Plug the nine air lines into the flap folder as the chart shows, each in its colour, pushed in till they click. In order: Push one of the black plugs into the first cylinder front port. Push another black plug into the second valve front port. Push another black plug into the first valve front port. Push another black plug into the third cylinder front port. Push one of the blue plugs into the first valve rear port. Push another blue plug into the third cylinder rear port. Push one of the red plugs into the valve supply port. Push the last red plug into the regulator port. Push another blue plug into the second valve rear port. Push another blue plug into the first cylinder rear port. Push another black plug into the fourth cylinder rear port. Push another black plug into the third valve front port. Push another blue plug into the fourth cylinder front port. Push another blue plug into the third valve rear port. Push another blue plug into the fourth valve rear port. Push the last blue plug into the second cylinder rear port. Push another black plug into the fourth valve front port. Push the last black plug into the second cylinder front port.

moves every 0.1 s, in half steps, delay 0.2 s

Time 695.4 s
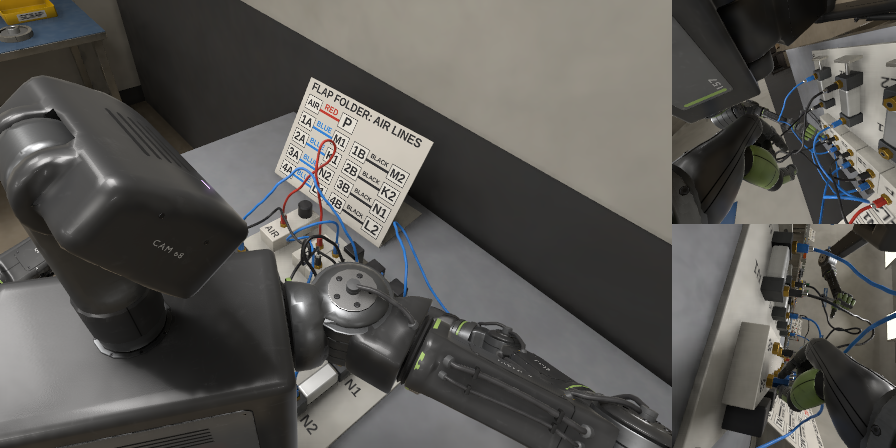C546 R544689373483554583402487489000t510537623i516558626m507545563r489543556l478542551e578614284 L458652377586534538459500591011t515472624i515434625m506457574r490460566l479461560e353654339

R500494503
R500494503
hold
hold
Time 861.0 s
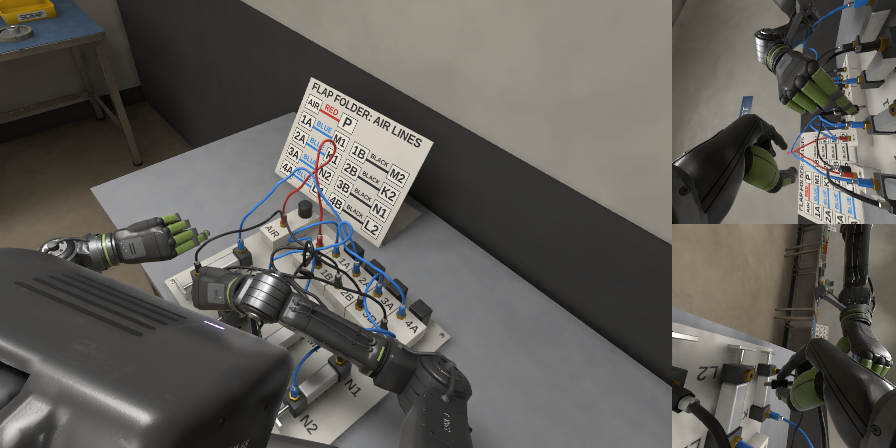C546 R451681375496572569400501493000t510534624i517555625m506545563r490543556l478541551e545659316 L438655390555534576420547537017t515476625i515430625m507456574r490460566l479461559e350646303

R501498497
hold
hold
R500500496504506509500
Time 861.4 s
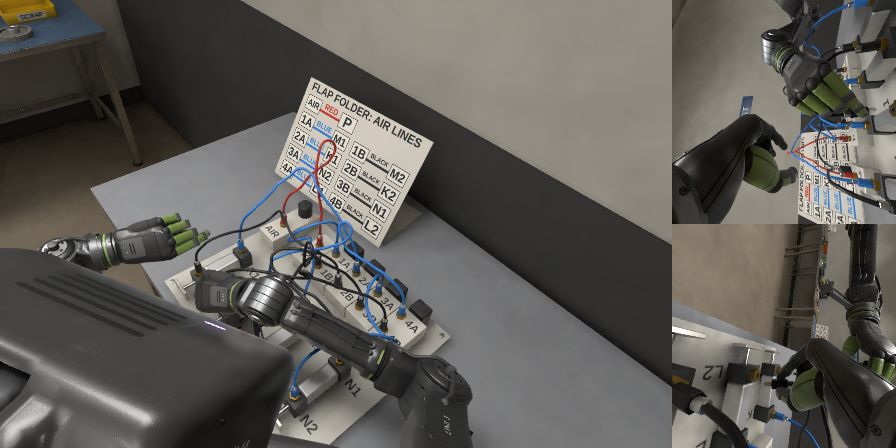C546 R451681375495572569400500493000t510534624i517555625m506545563r490543556l478541551e545659316 L438655390555534576420547537017t515476625i515430625m507456574r490460566l479461559e350646303

R500504494507510517500
R500506494508512521500
R498506494508512521500
R498506494505510519500
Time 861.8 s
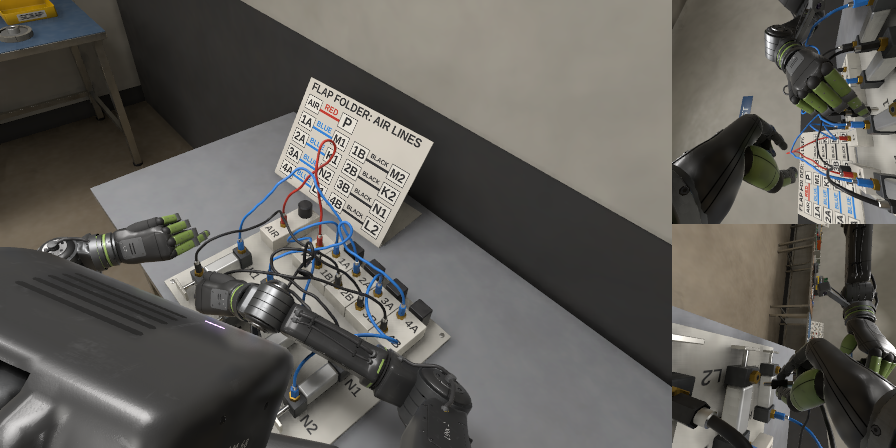C546 R451682375494570571400494497000t510534624i517555625m506545563r490543556l478541551e545663313 L438655390555534576420547537017t515476625i515430625m507456574r490460566l479461559e350646303

R500506494506508515500
R500506496
R501502497501502502500
R502500499
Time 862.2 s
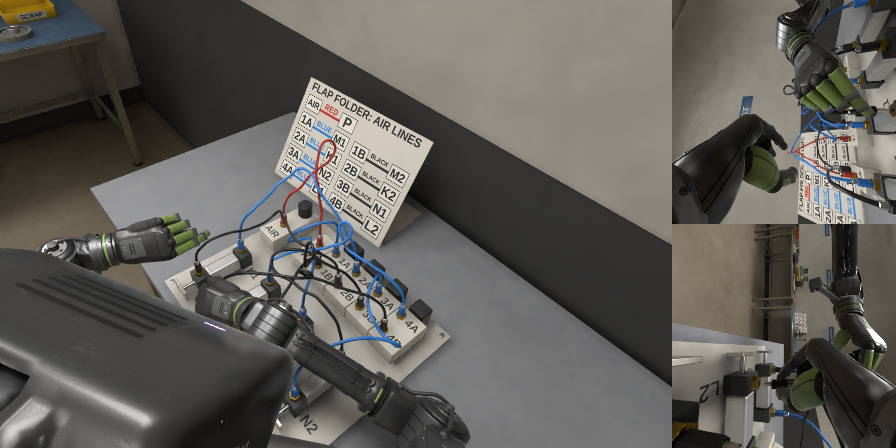C546 R450683374490566574402480504000t510534624i517555625m506545563r490543556l478541551e544670305 L438655390555534576420547537017t515476625i515430625m507456574r490460566l479461559e350646303

hold
hold
hold
R501500497
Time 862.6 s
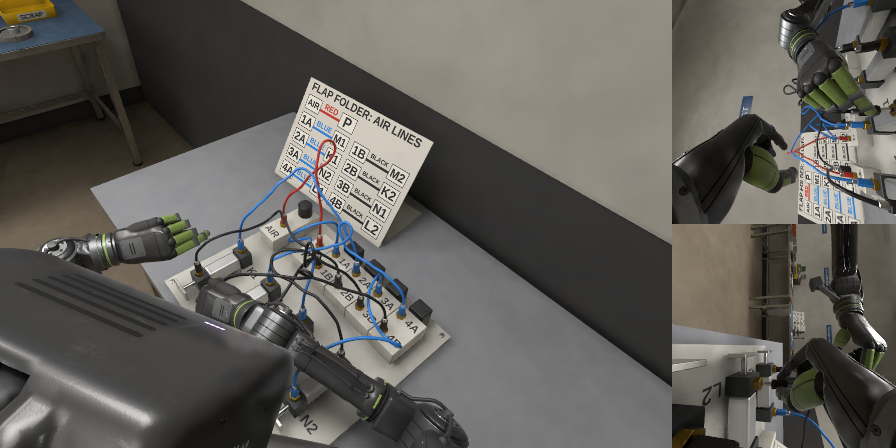C546 R450684374490566575402479505000t510534624i517555625m506545563r490543556l478541551e544671304 L438655390555534576420547537017t515476625i515430625m507456574r490460566l479461559e350646303

R502502499
R502502499
R502502499
R501502497
R501502497
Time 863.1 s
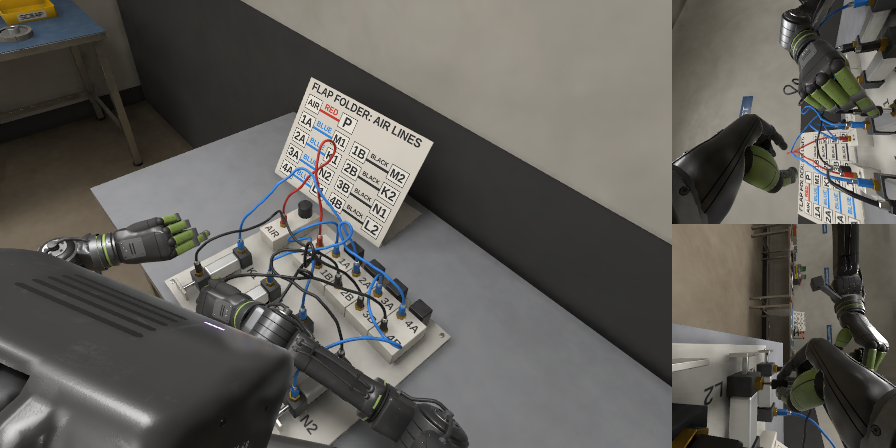C546 R450685374490566575402479505000t510534624i517555625m506545563r490543556l478541551e544671304 L438655390555534576420547537017t515476625i515430625m507456574r490460566l479461559e350646303

R501502497
R501502497
R501502497
R502502499
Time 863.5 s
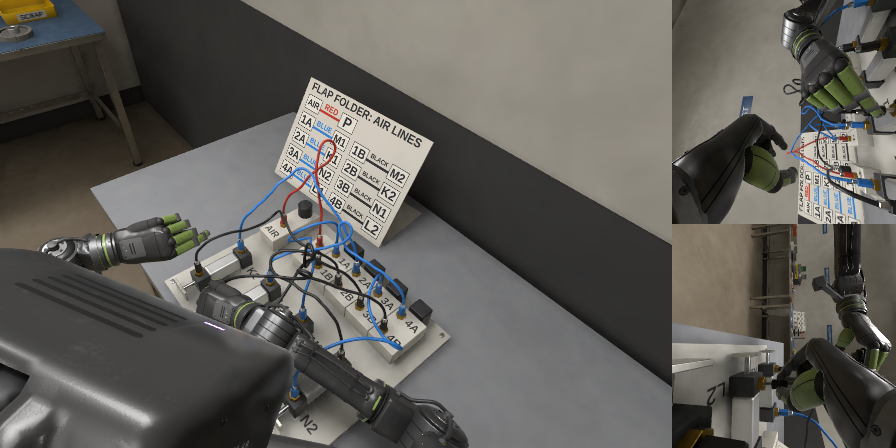C546 R450686374490566575402479505000t510534624i517555625m506545563r490543556l478541551e544672303 L438655390555534576420547537017t515476625i515430625m507456574r490460566l479461559e350646303

R502502499
Rt511533485
hold
hold
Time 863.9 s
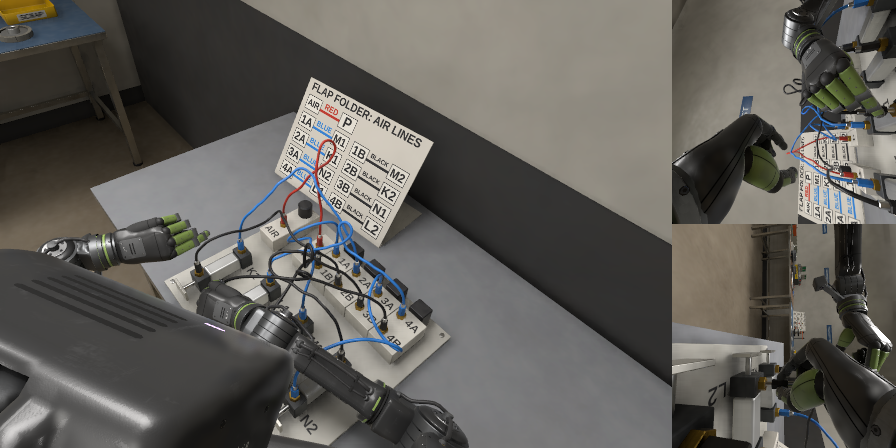C546 R450686374490566575402479505000t510534624i517555625m506545563r490543556l478541551e544672303 L438655390555534576420547537017t515476625i515430625m507456574r490460566l479461559e350646303

R501502497
R501504497
R501506497
R503508497
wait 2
